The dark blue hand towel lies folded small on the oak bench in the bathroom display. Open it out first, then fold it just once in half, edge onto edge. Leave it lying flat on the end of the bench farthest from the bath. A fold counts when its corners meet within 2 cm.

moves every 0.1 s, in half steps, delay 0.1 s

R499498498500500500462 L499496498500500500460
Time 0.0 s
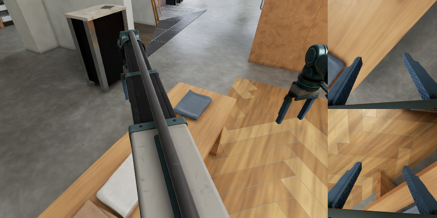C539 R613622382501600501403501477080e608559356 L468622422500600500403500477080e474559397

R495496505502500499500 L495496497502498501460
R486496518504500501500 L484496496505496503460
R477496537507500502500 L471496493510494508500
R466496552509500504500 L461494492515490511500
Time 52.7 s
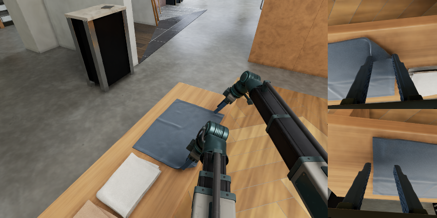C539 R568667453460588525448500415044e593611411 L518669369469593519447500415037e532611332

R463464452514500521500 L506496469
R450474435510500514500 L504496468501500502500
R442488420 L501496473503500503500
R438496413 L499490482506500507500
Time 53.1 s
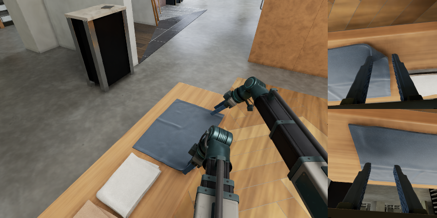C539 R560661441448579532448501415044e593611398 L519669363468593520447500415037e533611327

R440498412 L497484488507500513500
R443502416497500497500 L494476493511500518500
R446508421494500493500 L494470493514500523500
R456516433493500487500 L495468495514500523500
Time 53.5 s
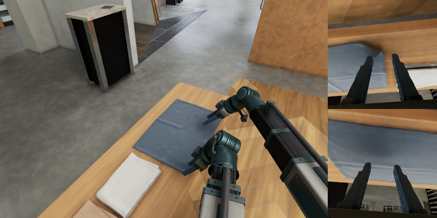C539 R547662424450581531447500415044e582611380 L519666361459587526447500415037e536611321

R465520447490498484500 L496468499513500519500
R473518461490498484500 L496476501510500514500
R480512472493500487500 L498480501507500511500
R490506484496500493500
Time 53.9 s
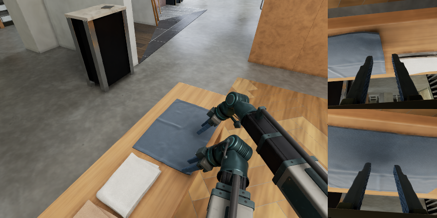C539 R540666414458587526448500415044e572611373 L518661361448579533447500415037e541611317

L499494498
hold
L499496498500500500500
hold
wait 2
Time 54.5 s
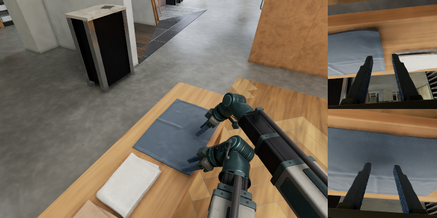C539 R539666413460588525448500415044e569611372 L518660361446578533447500415037e542611316

R499496498
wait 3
L489498507500500500508
L477498516
L462498529
L450498540
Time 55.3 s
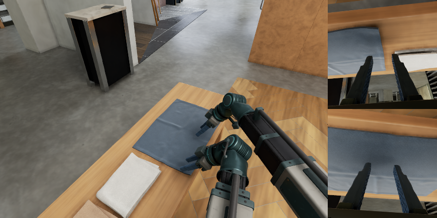C539 R539666412460588525448500415044e569611372 L516660362446578533447500415037e540611318

L439498557
L432498574
L433498584500500500500
L438498588
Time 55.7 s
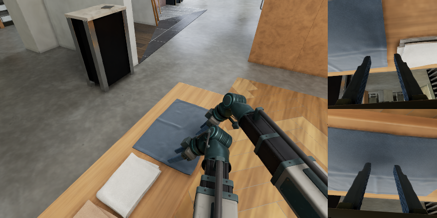C539 R539666412460588525448500415044e569611372 L504660374447578533447500415045e531611328

L448498592499500498500
L457500598
L472500600499500498500
L486502603499500498500
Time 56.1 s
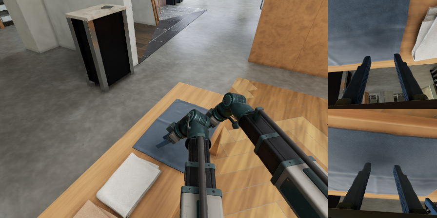C539 R539666412460588525448500415044e569611372 L493660391448579532447500415045e522611348

L497504608499498496500
L509506605498498494500
L518510599496500493500
L522512591495502489500
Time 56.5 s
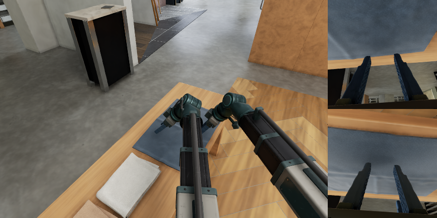C539 R539666412460588525448500415044e569611372 L491662416450581530448500414045e521611371

L525514578493500489500
L523514562493500487500
L520510546495500489500
L514506529496500493500
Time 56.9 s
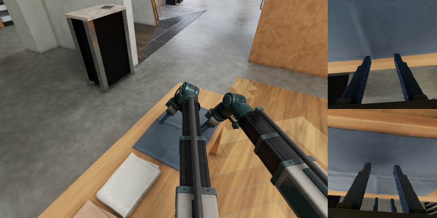C539 R539666412460588525448500415044e569611372 L496665433457586526448499415045e521611391

L508502514499500496500
hold
L500498500
hold
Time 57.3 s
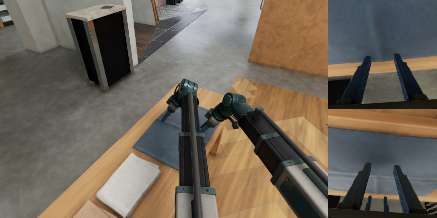C539 R539666412460588525448500415044e569611372 L498667437460588524448500415045e521611396

R499498498 L500498500500500500500
R501504498497500495500 L499504498497500495500
R501510498493500489500 L502508499493500489500
R501514498489498482500 L500514500490500484500
R503516495488498478500 L502516499488500478500
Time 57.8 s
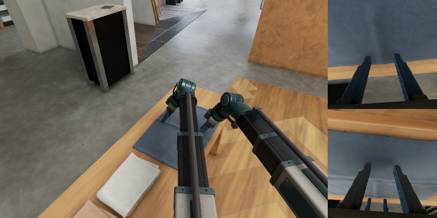C539 R540668412463590523448500415044e568611373 L498668437463590522448500415045e519611398

R503514497489500480500 L502514499489500480500
R503508497492500486500 L501508498492500486500
R501504498496500491500
hold
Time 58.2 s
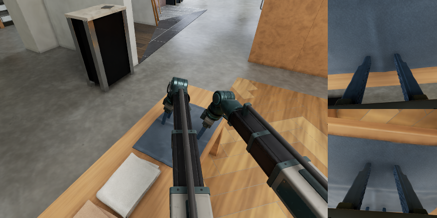C539 R540671412476596515449500414044e562611377 L498671437476596515448500415045e513611402

hold
L500496500500500500500
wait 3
L500498500
R499500498 L500500500
R499502498 L501502498
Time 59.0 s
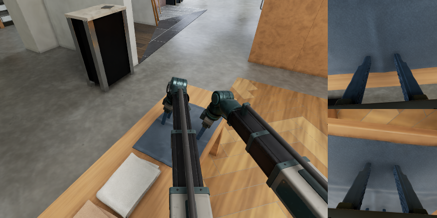C539 R540671412476596515448500414044e561611378 L498672437476596515448500415045e513611402

R500502500 L501502498
R502504499 L500504500
R502504499 L500504500
R499506498 L499506498
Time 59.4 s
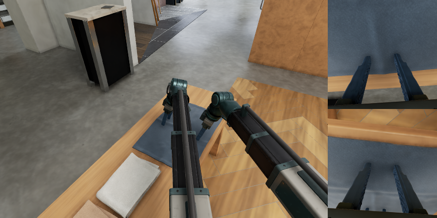C539 R540673412476596515448500414044e561612378 L498673437476596515448500415045e513612402

R499506498 L499506498
R500506500 L500506500
R500506500 L500506500
R500506500 L500506500
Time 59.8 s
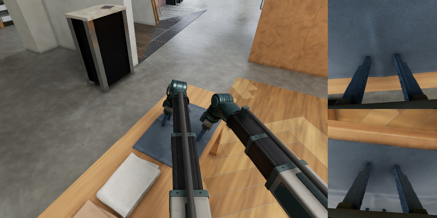C539 R540675412476596515448500414044e561614378 L498675437476596515448500415045e513614402

R500496500e500498500 L500496500500500500497e500498500
L500496500500500500490
L500496500500500500497
L500498500500500500490
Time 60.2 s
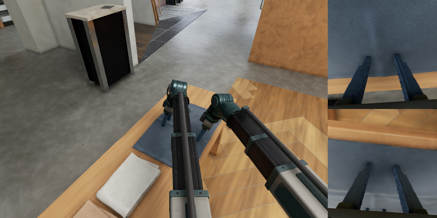C539 R540675412476596515448500414044e561614378 L498675437476596515448500415045e513614402

L500498500500500500505
L499498498500500500509
hold
hold
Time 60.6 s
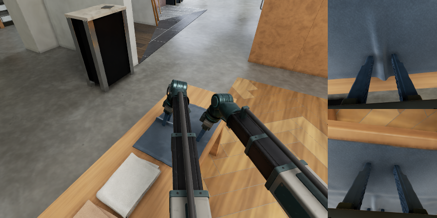C539 R540675412476596515448500414044e561614378 L498675437476596515448500415037e513614403

hold
hold
R498498501500500500490 L500498500500500500490
R498498501500500500490 L498498501500500500490
R500498500500500500490 L500498500500500500490
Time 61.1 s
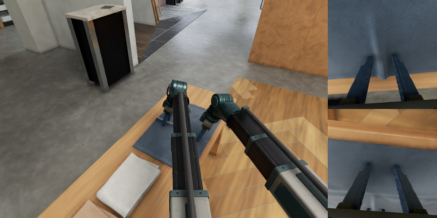C539 R540675412476596515448500414044e561614378 L498675437476596514448500415034e513614403

R501498498500500500490 L500498500500500500490
R499498498500500500490 L500498500500500500490
R498498501500500500490 L500498500500500500490
R500498500500500500490 L499498498500500500493
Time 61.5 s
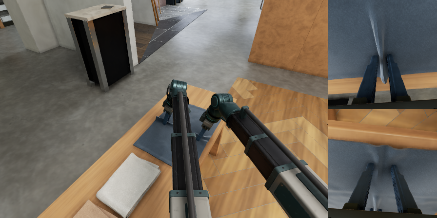C539 R540675412477596515448500414034e561614378 L498675437476596514448500415014e513614403

L499498498500500500493
R499498498500500500490
R499498498500500500490
R499498498500500500493
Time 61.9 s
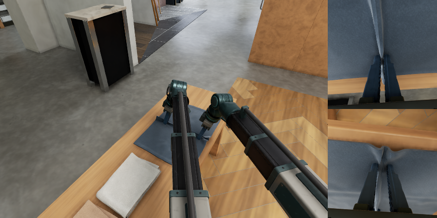C539 R540675412477596515448500414014e561614378 L498675437476596514448500415006e513614403

R501498498501500502493
hold
R502498499500500500500
hold
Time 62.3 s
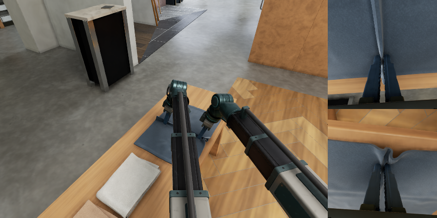C539 R540675412476596515448500414007e561615378 L498675437476596515448500415006e513615403

hold
R499496498 L499496498
R499486498e500488500 L499486498e500488500
R500470500e500472500 L499470498e500472500
R502456499e500460500 L499456498e500460500
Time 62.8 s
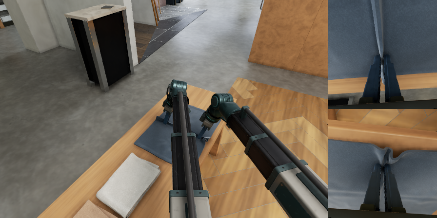C539 R540674412476596515448500414006e561614378 L498674437476596514448500415006e513614403

R501454498e500458500 L500454500e500458500
R499464498e500468500 L500464500e500468500
hold
hold
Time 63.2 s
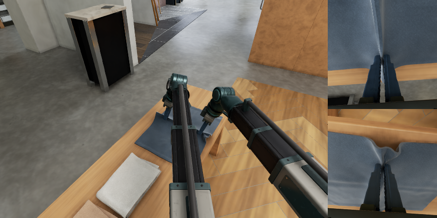C539 R540666412476596515448500414006e561606378 L498667437476596514448500415006e513606403

hold
hold
R502496499 L502494499502500499500
R507496511503500497500 L507494511506500498500
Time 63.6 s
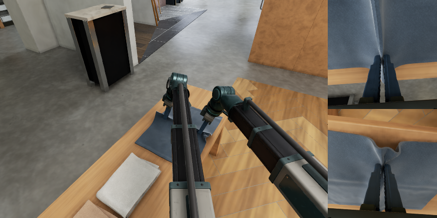C539 R540666412476596515448500414006e561606378 L498666437476596514448500415006e513606403

R514496523509500496500 L514494523509500496500
R521494540516500492500 L521494540514500492500
R528492553522500488500 L528492553522500488500
R537488569529500484500 L537486569529500484500
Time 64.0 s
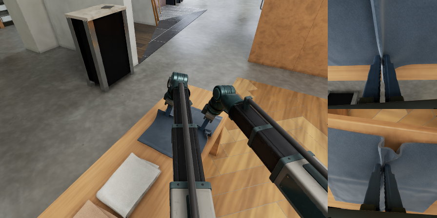C539 R543666418481596522449509415006e562606379 L501666443480596522448509415006e513606404

R542480582534500481500 L544480580534500479500
R543472584538500478500 L545472583538500478500
R541464578537500476500 L542462580540500477500
R538458573540500477500 L538456575540500477500
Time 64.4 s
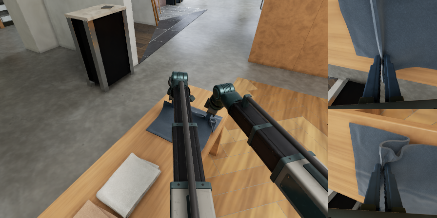C539 R552662434494590544452536420006e562606382 L510662460494589544452536420006e514606406

R535450569540500477500 L535450569540500477500
R534444566540500477500 L534444566540500477500
R532438566540500477500 L533436564538502478500
R531432564538502478500 L531432562538502478500
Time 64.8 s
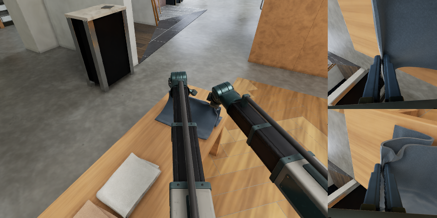C539 R559654447506577564459560431006e561606382 L517654473505576564459560432006e513606407

R531426564540502477500 L531426562540500477500
R530422560540500477500 L530422560540500477500
R530418560540500477500 L530418560540500477500
R530416560538500478500 L530414558538500478500
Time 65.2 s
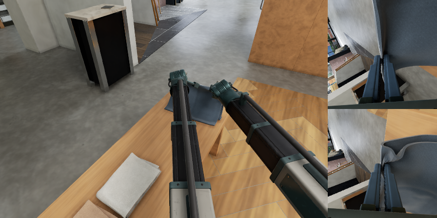C539 R565640461516555582471582451006e561606384 L523640486516555582470582451006e513606409

R530414558538500478500 L529414556538500478500
R525418549534500481490 L525420549534500481500
R521424542531500484500 L521426542530500482500
R519436534526500487500 L517438533525502485500
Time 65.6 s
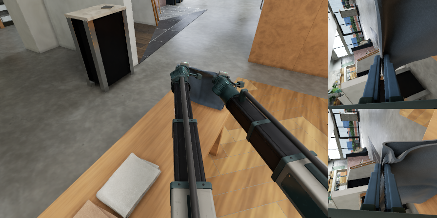C539 R571623474523527594486596476006e562606389 L530623499523527594485596476006e515606414

R515450525520500489500 L513450526520502489500
R508464516514502492500 L508462516514500492500
R504476509509502496500 L504474509
R503484503 L501486504504500499500
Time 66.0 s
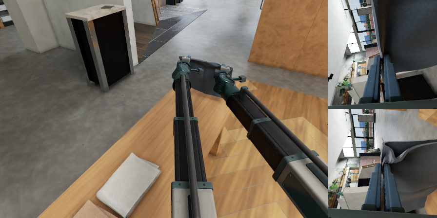C539 R574615479525514596492599487004e564606393 L532615504525514596492599488006e516606418

R502492499 L500492500502500499500
R499502498498500501500 L499500498498500501500
R499512496495500503500 L499512496495500503500
R496526491487500507500 L497528490487500507500
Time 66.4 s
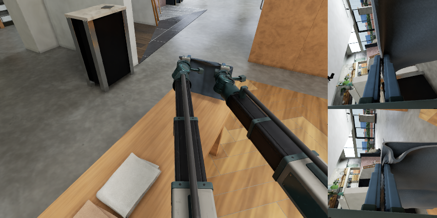C539 R574615479525515596492599487004e564606394 L532615504525514596492599488006e516606419

R492542484480500511500 L492542484480500511500
R482554472475498515500 L482552472477500514500
R474562457471500516500 L473560460474500517500
R467566445470500518500 L467564447470500518500
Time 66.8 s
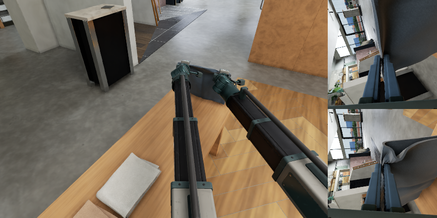C539 R572623476523527593485596476004e563606392 L530623501524527593485596476006e515606417

R462568440468500519500 L463566439468500519500
R461566438468500519500 L463564437468500519500
R460566436466500519500 L463564437466500519500
R462568435464500522500 L461566438464498522500
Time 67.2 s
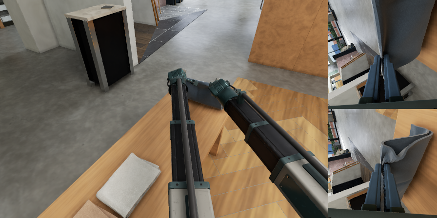C539 R564639463518552584472584454004e560606386 L522639488518552583471584454006e512606411

R465568439462498522500 L464566441462498522500
R467566445459498523500 L467564447460500523500
R468562450459500525500 L468560450459500523500
R474554455457500526500 L472554456459500525500
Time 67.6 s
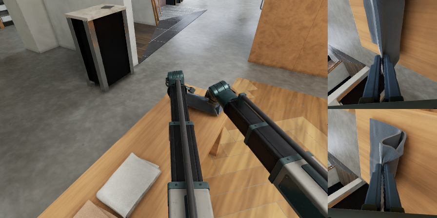C539 R557653451507574566460563433004e559606384 L515653476507574566459563434006e511606409

R477548459459500523500 L477548459459500525500
R479538466460500523500 L481538466460500523500
R482530470462500522500 L482530472462500522500
R488520476468500519500 L488520476468500519500
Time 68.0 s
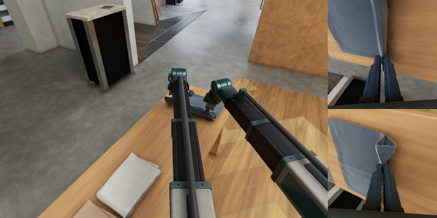C539 R552662443493590543451534420004e561606390 L510662468493590543451534420006e513606415

R489512482473500515500 L491512482474500517500
R491506488480500511500 L493506487479500514500
R496502491486500510500 L496502493486500508500
R498498494493500506500 L498498494493500504500
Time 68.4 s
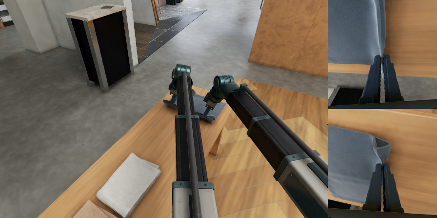C539 R550666440483595526449514415003e565606398 L508666465482595526448514415005e518606423

R499496498497500503500
hold
hold
hold
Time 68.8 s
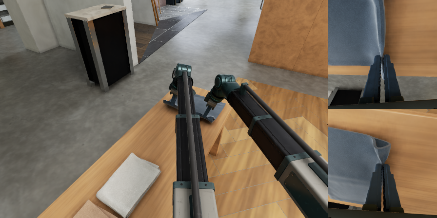C539 R550666439481595524449511415003e566606399 L508666465481595524448512415005e519606424

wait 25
R502496501500500500537 L501496502500500500535
R503496503 L501496504
R503496503 L503496503
R503496503 L503494503
R503496503 L503494505
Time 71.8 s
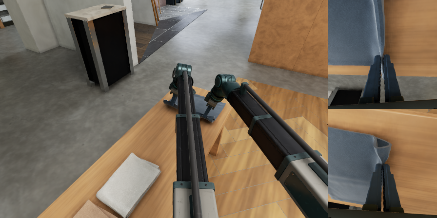C539 R550666440481595524449511415008e566606400 L508666466482595524448512415006e519606425

R503496505 L503496505
hold
hold
hold
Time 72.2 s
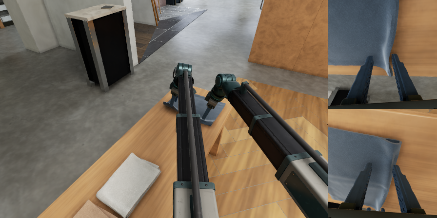C539 R551666441481595524449511415040e567606401 L509666466482595524448511415040e519606426

hold
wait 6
R499492498 L501490498
R499480498e498484501 L501480498e501484502
R499464498e498468501 L500464500e501468502
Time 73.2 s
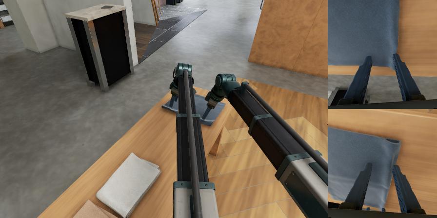C539 R551666441481595524449511415040e567606401 L509666466481595524448511415040e519606426

R500450500e500458500 L500448500e501458502
R500438500e503454495 L499438498e503454497
R499436498e503454495 L499436498e505454495
R499438498e501454498 L500438500e502454499
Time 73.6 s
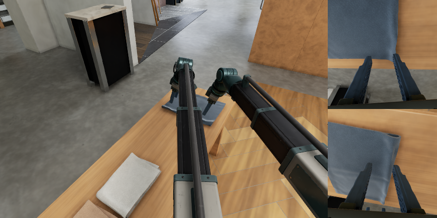C539 R551657441481595524449511415040e567598400 L509657466481595525448512415040e520598425

R500438500e500454500 L500438500e501454502
R500440500e499454502 L500440500e501454502
R500442500e499454502 L499442498e501454502
R499448498e495454505 L499448498e498454507
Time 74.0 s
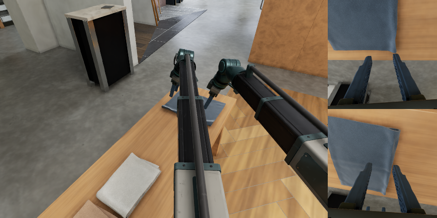C539 R551647441480595525449512415040e567588400 L509647466481595525448512415040e520588425

R499464498e495466505 L499462498e496466507
hold
hold
hold
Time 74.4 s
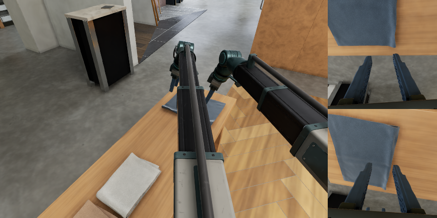C539 R551640441481595524449511415040e567580401 L509640466481595524448512415040e519580425

hold
R514496498
R529496501
R549496499499500502500
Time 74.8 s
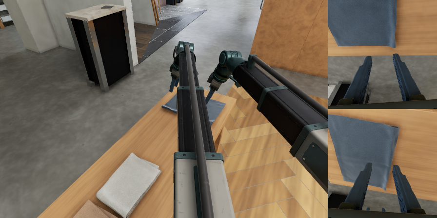C539 R551641441481595524449511415040e567581401 L509641466481595524448512415040e519581425

R566496501497500503500
R587496502495500503500
R602496502495500503500
R612496500495500505500
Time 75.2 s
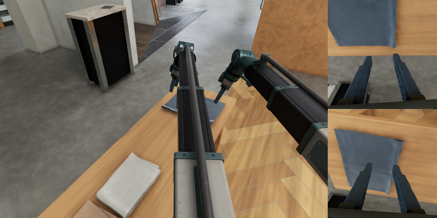C539 R565641441480596522449508415040e580581402 L509641466481595524448512415040e519581425

R610494502497500505500
R606496501497500503500
R599496501497502503500
R587496500497502503500
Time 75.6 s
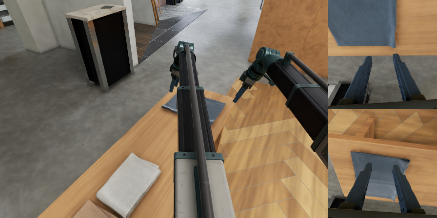C539 R585641442477595519448504414040e601581404 L509641466481595524448512415040e519581425

R571496502496500501500
R554496500496500501500
R537496501
R520494499
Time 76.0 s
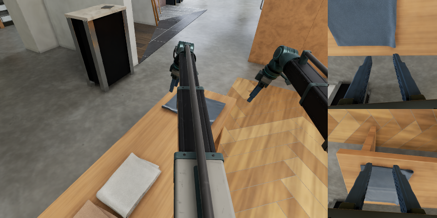C539 R604641442475595516448501415040e615581407 L509641466481595524448512415040e519581425

hold
hold
hold
R499496498500500500540 L500496500500500500540
hold
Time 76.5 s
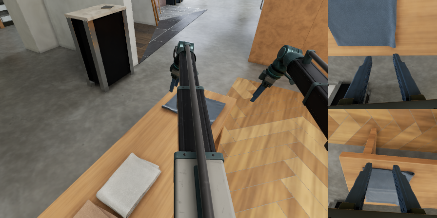C539 R607641442475595516448500415040e617581407 L509641466481595524448511415040e519581426

L499496498
hold
hold
hold
